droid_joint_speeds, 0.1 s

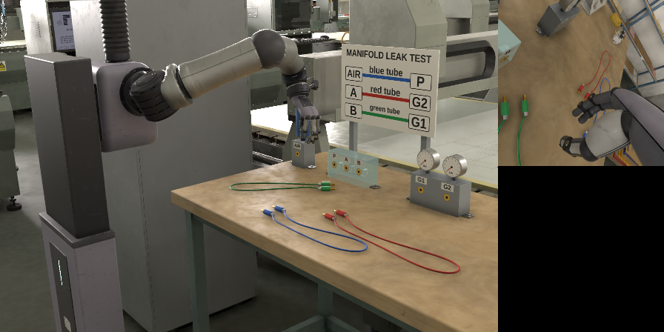R joints 118 36 53 91 99 97 -39, 501 -204 162, -6 15 -99, -14 -98 -14, 29, tips 13 19 104, 20 61 105, 5 61 105, -8 34 55. Torso joints 779. Base. Camera -571 -1439 569, 55 78 -29, 81 -59 -4

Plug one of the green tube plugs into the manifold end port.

[-0.69, -0.77, -0.04, -1.37, 0.38, 0.20, 0.66, 0.63, 0.000, 0.000, 0.000, 0.000, 0.000, 0.000, 0.000, 0.000, 0.000, 0.000, 0.000, 0.000, 0.000, 0.000, 0.000, 0.00]
